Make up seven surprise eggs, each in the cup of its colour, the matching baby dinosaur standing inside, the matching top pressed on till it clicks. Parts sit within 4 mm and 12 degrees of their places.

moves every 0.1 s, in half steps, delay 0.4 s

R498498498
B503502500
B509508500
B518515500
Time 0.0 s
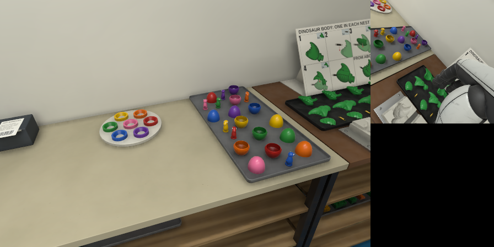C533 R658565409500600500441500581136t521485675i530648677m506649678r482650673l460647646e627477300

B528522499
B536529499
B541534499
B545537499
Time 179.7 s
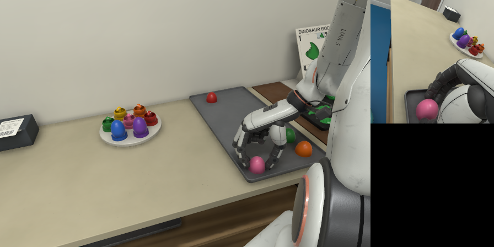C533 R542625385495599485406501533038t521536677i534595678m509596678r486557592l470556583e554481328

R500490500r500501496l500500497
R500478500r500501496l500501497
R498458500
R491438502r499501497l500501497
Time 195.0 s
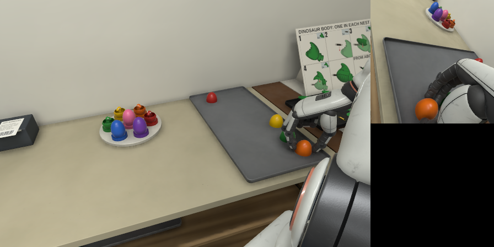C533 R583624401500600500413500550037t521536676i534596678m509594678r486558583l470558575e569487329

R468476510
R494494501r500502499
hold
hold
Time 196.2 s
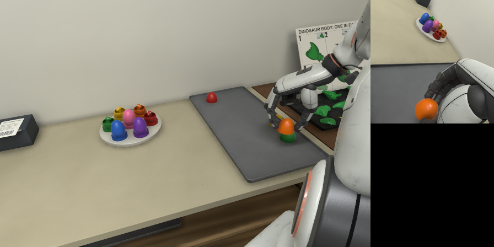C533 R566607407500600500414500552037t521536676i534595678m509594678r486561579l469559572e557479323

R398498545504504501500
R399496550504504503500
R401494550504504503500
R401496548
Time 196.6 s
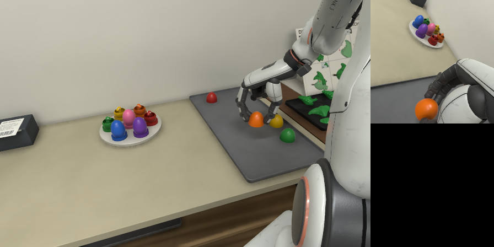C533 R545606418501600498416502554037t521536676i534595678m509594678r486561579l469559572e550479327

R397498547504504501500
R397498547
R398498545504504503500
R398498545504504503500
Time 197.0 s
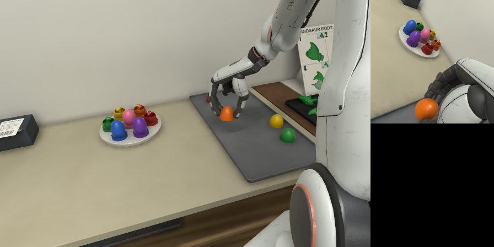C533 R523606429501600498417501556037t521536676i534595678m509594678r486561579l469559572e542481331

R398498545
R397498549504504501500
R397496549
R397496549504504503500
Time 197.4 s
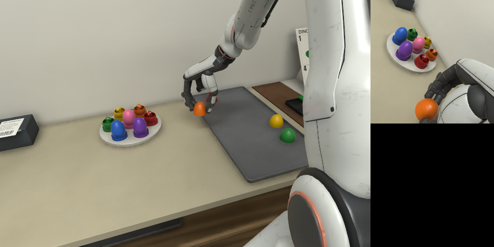C533 R501606439501600498419502558037t521536676i534595678m509594678r486561579l469559572e534485338

R397498549504504503500
R399498550
R397498549504504503500
R403502547
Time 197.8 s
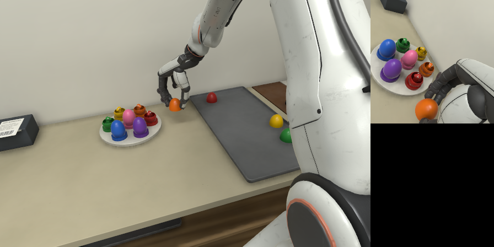C533 R479606450501600499420502560037t521536676i534595678m509594678r486561579l469559572e525491345

R412508542504504501500
R442524528
R476538510
R498528502
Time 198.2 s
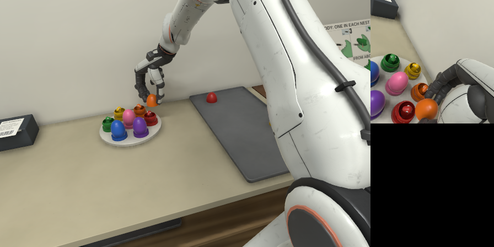C533 R456606460501600498422502562037t521536676i534595678m509594678r486561579l469559572e515503353

hold
R502498498502500502500
hold
hold
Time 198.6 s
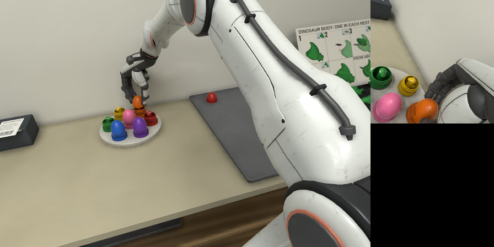C533 R443612466502600498423502564037t521536676i534595678m509594678r486561579l469559572e508514358

R500498500
hold
R498500498
R498502498
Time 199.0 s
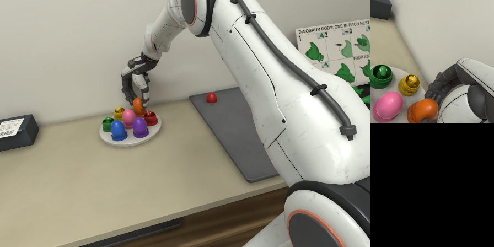C533 R443613466500600500423501564037t521536676i534595678m509594678r486561579l469559572e508514358

R498504500
R498502500
R498502498
R503500496
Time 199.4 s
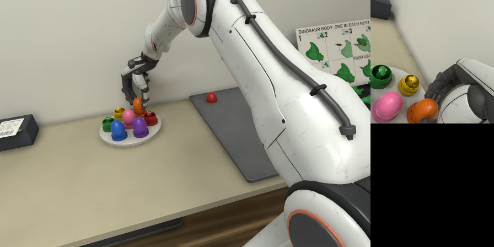C533 R443613467500600500423500564037t521536676i534595678m509594678r486561579l469559572e508514358

R504502499
R504502501
R502506502
R500508500
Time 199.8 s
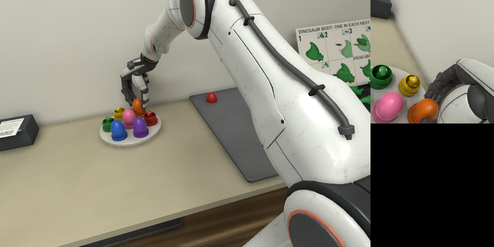C533 R442614467500600500423500564037t521536676i534595678m509594678r486561579l469559572e507515359

R498508498
R498512498t500512497
R498514500
hold
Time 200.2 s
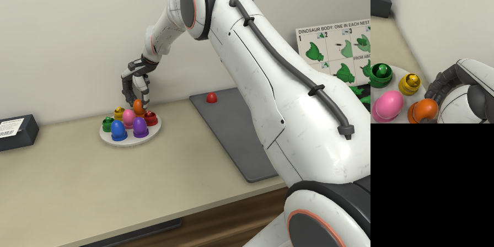C533 R443615467500600500423501564037t521536676i534595678m509594678r486561579l469559572e507515359

R500504498i499495499m501498499
R500490498
R500482498
R500482498
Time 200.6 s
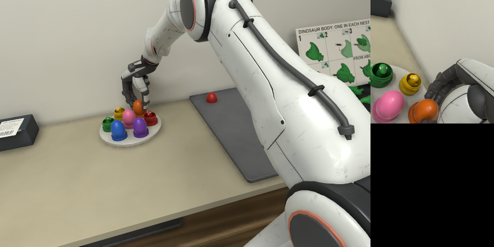C533 R443616467500600500423500564037t521534676i534594678m508592677r486561579l469559572e507516359

R502486498
hold
hold
R500498498
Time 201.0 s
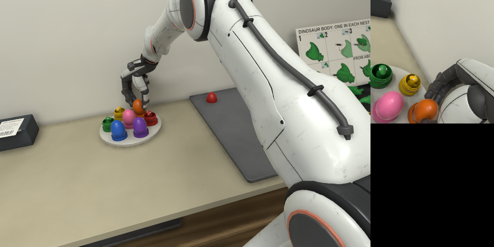C533 R442614467500600499423501564037t520536676i534595678m509594677r486561579l469559572e507515359

hold
hold
Rt502513498i499493498m499495499
R503498496
R505498497
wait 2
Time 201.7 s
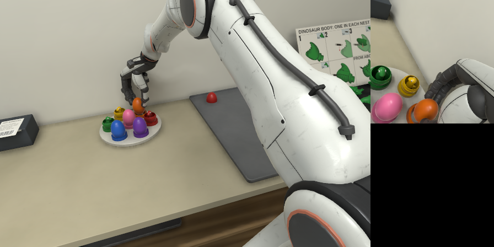C533 R442613467500600500423500564037t520536676i534595678m509594677r486561579l469559572e507515359

hold
R499508496
R499516496
hold
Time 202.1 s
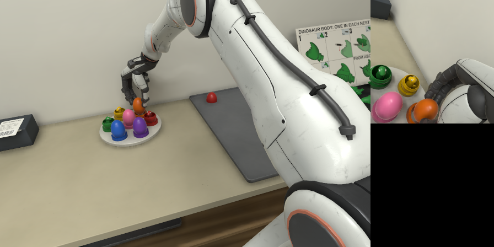C533 R443613467500600500423500564037t520536676i534595678m509594678r486561579l469559572e508514358

R500500498
hold
hold
Rt502510498i499495499m500497499
R502496498t501503500i500498500m500499500
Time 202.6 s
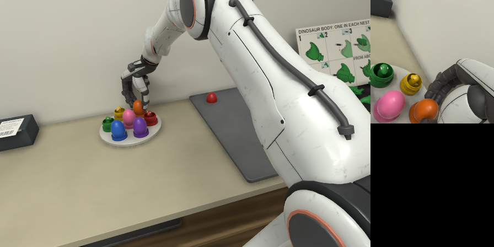C533 R443615466500600500423501564037t520536676i534595678m509594678r486561579l469559572e507515359

Rt500499500i500501500m500501500
Ri500501500m500501500
R500494498t500498500i500502500m500502500
R502486498t500498500i500502500m500503500
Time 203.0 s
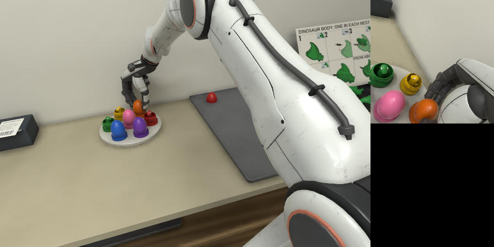C533 R443615466500600500423500564037t520536676i534595678m509594678r486561579l469559572e507515359

R504462499500502500500t500495500i500506500m500507500r500499502l500499502
R513442496500504500500t500495500i500507500m500508500l500500504
R543434490500506500500m500506500r500497508l501497507
R579442483500510500500t501498500r500498505l501498504
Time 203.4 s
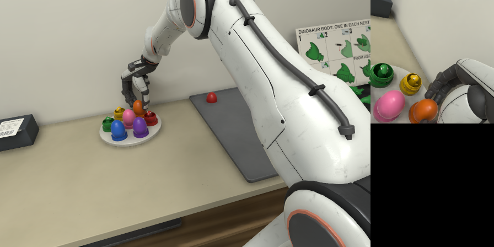C533 R443615466500600500423500564041t521534677i534597678m509595678r486561579l469559572e507515359

R602462479500512500500r500496506l501498506
R610482476498512500500r500498505l501499505
R611496474498510498500l501499504
R609500474498510498500r500500503l500500502
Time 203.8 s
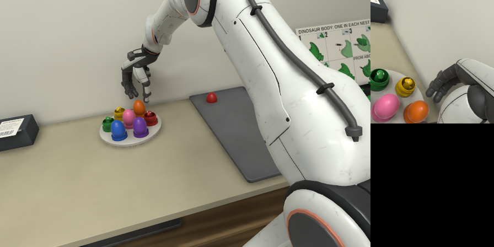C533 R447605466500600500425500566054t521529677i534604678m509604678r486559583l469558577e510508355

R608500476498510498500r500501502l500500501
R606498478498510498500r500501502
R606498478496512499500
R608498476496512499500
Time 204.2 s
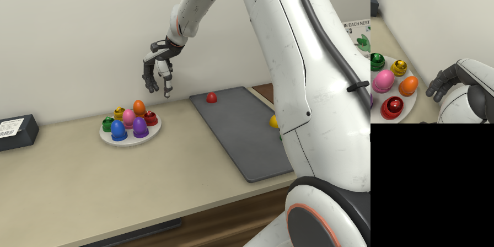C533 R470599461500600501431499572055t521528677i534605678m509605678r486556591l470556583e520495348

R610500476498510498500
R610500478498510498500
R608500478498512498500
R608500476498512498500
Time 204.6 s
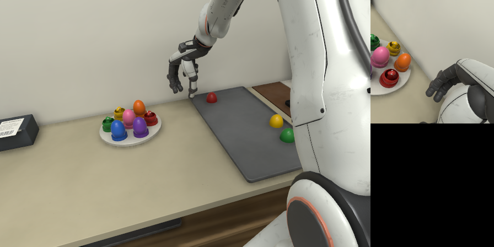C533 R493599457499600501438499578055t521528677i534605678m509605678r486557593l470556584e529488342

R611498472498510500500
R607498474498510500500
R608500476498512498500
R606502478498512498500
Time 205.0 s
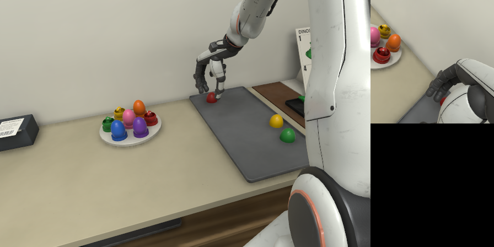C533 R517599452500600500444499583055t521528677i534605678m509605678r486557593l470556584e538484337

R610502478498512498500
R608502478498510498500
R602516479498510498500
R594532477500512500500
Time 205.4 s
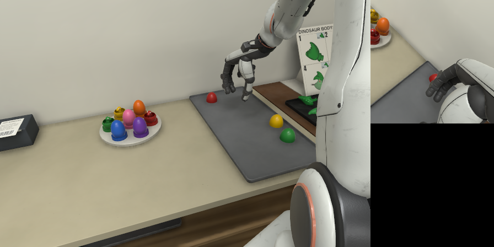C533 R541599447499600500452499588055t521528677i534605678m509605678r486557593l470556584e545482333

R569554483500510500500
R541566488498508498500
R514544492498506498500
R503514496
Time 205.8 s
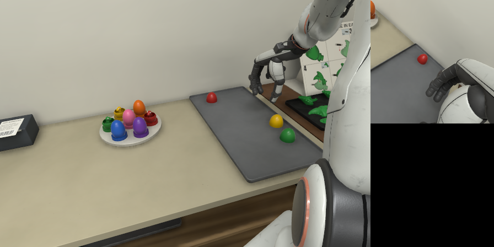C533 R565601443500600500459500591055t521528677i534605678m509605678r486557593l470556584e553482332

hold
hold
hold
hold
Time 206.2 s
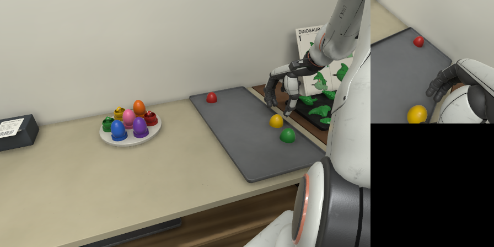C533 R575612440499600499465501594055t521528677i534605678m509605678r486557593l470556584e558486335

R496498499
hold
hold
hold
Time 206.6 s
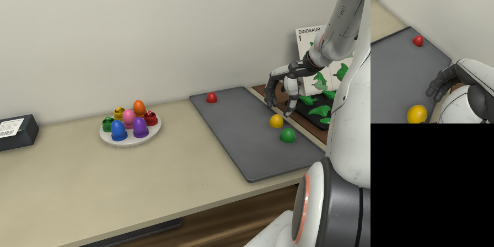C533 R575612441500600499465501594055t521528677i534605678m509605678r486557593l470556584e558486335

R498518498
R501538496
R499550496
R500544498
R498534498
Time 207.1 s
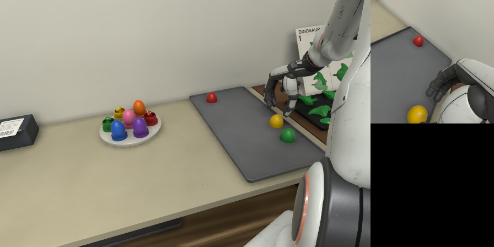C533 R575612441500600499465501594055t521528677i534605678m509605678r486557593l470556584e558486335

R500520498
R498508498
hold
hold
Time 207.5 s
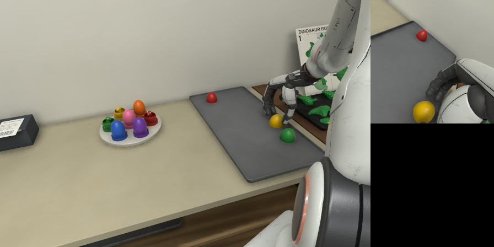C533 R575622440500600499465501594055t521528677i534605678m509605678r486557593l470556584e560490340

hold
Rt500503500i500496500m500497500
Rt500505500i500494500m500494500
Rt500505500i500494500
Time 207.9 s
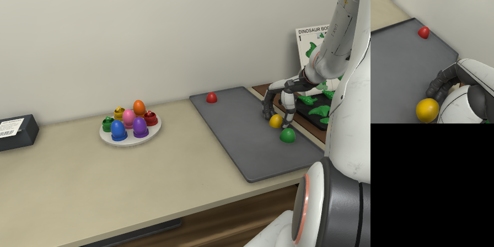C533 R575625440500600499465501594055t521528677i534605678m509605678r486557593l470556584e560491341

Rt500504500i500494500m500494500
Rt500504500i500494500m500494500
Rt500504500i500494500m500494500
Rt500499500i500498500m500494500
Rt500504499i499497499m500498499
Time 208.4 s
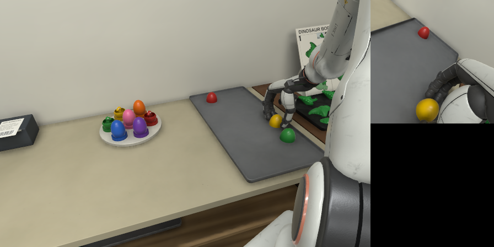C533 R575625440500600499465501594045t522532677i534599678m509599678r486557593l470556584e560491341

Rt500510498i499496499m500498498r500501497l501501497
Rt501513498i499495499m500498498r500500496l501501496
Rt501512498m500496499r500500496
Rt501512498i499493498m500494498r500500496l501501497
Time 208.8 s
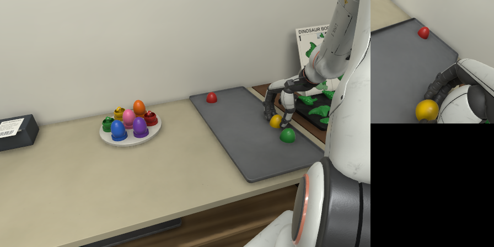C533 R575625440500600499465501594039t522533677i534594679m509594679r486557593l470556584e560491341

Rr500500496l501501497
Rr500501496l500501497
Rt501513497r499501496l500500497
R500490498r499501496l500501497
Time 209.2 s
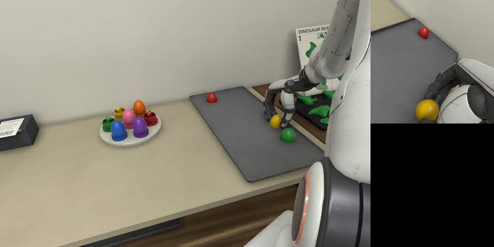C533 R575625440500600499465501594037t521536677i534594679m509594678r486557589l470557581e560491341

R500478500m500494498r499501496l500501497
R498458500i499493498l500501497
R492440500500504500500r500502498
R471424503500508500500
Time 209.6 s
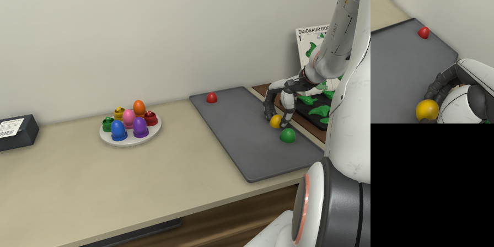C533 R575625440500600499465501594037t521535677i534593678m509594678r486558584l470558577e560491341

R456422504500508500500
R467450502r499502499
R488484500
hold
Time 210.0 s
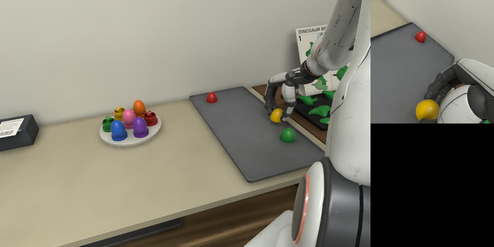C533 R574617441500600500467500594037t521535677i534593678m509594678r486559580l469559573e558487337

R500500500500500500500
hold
hold
R473480503500504500500
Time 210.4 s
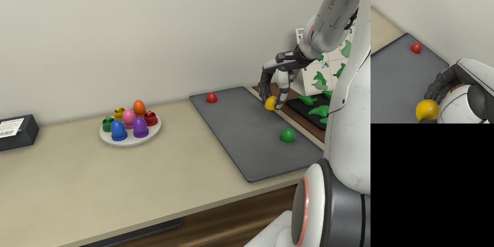C533 R568606441500600500470500595037t521535677i534593678m509594678r485561580l469559573e553482332

R443464509500506500500
R415468510500508500500
R398486509500510500500
R394496510500508498500
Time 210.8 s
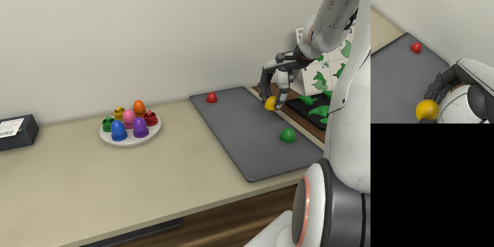C533 R568606442500600499471501596037t521535677i534593678m509594678r485561580l469559573e553483332

R395496515500508498500
R393498516500510500500
R395498515502510502500
R395496515502508502500
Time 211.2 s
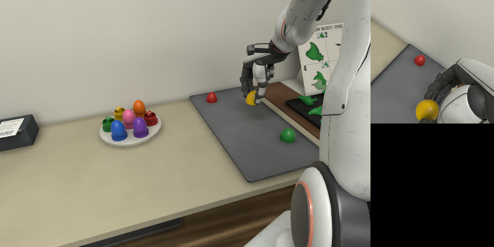C533 R549601444500600499477501597036t521535677i534593678m509594678r485561580l469559573e546479329

R404494514502508500500
R404494514500510500500
R402496514500510500500
R402496514502508500500
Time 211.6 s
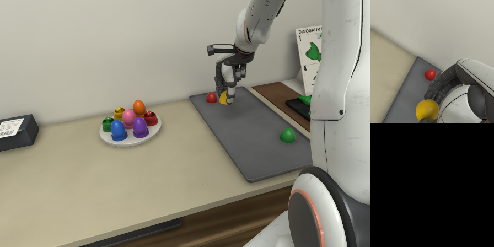C533 R526601447500600499484501599036t521536677i534593678m509594678r485561580l469559573e537479329

R397496515502508502500
R400496513502510502500
R397496515502510500500
R395496515502510500500
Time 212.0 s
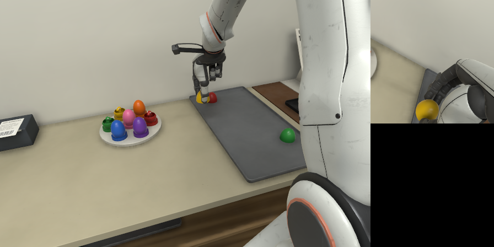C533 R504601451501600499491501600036t521536677i534593678m509594678r485561580l469559573e529481332

R395500515502510500500
R395502515502508500500
R393502514500508500500
R393502514500508500500t502514497
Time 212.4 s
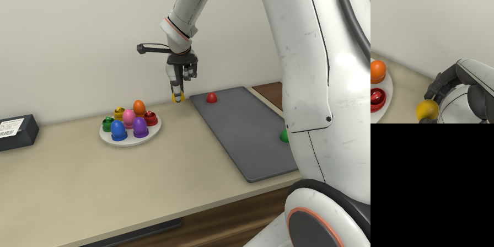C533 R481600454500600499498501600036t521536677i534593678m509594678r485561580l469559573e519485336

R393500514502510500500
R398502513502510502500
R398504513502508502500
R404518514502508500500
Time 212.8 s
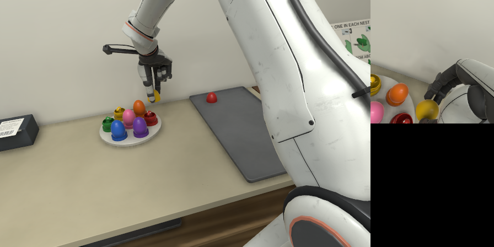C533 R458601457501600499506501600036t521536677i534593678m509594678r485561580l469559573e508493341

R411532516502508500500
R441546509502506500500
R475548503
R498534500
